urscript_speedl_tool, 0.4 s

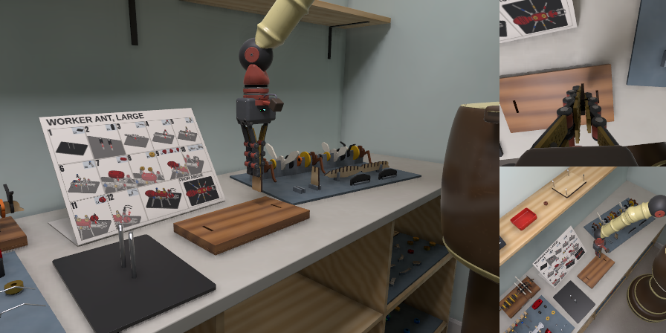R 16 213 904, 1 100 0, 79 0 61, 5. Base. Camera 338, 0 23 97, 100 0 0

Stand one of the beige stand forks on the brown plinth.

speedl(in_tool([-0.056, -0.181, -0.006, 0.00, -0.02, -0.09]), a=5)
rq_move(255)
set_base([0.000, 0.000, 0.000])
